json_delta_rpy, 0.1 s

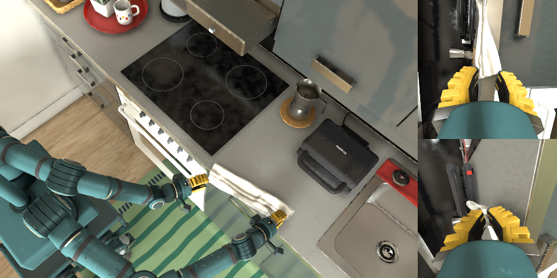R 618 -681 940, 93 -10 -36, -37 -10 -92, 1. L 529 -386 899, 91 -37 -19, -18 7 -98, 32. Camera 170 -710 2226, 34 30 -89, 71 -71 3

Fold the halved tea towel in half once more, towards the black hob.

{"right": {"grip": 0.03}, "left": {"position": {"x": 4.7, "y": -1.8, "z": 0.1}, "grip": 0.36}}
